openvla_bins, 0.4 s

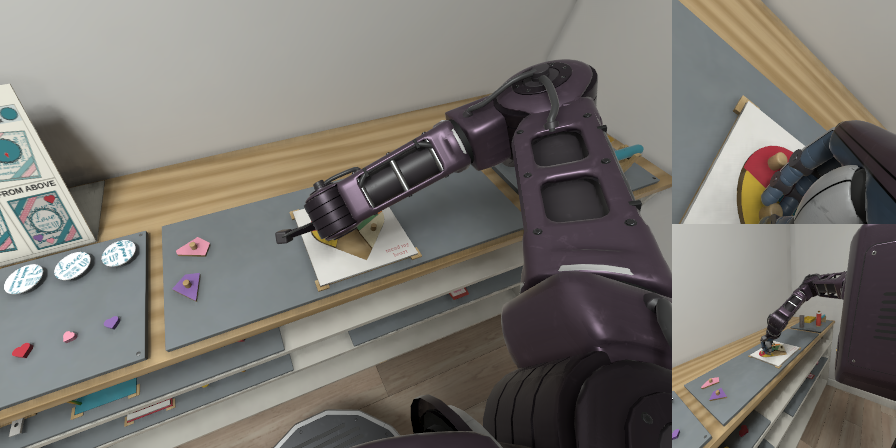R -17 15 610, 8 60 80, -16 -78 60, 4, tips 12 29 105, 20 46 105, 5 46 106, -8 36 48, -18 35 43. Base. Head -22 52. Camera 528, 0 -61 -79

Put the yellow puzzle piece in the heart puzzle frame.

126 128 130 129 130 131 0 129 128 128 128 128 128 128 128 128 128 128 128 128 128 129 128 128 128 128 128
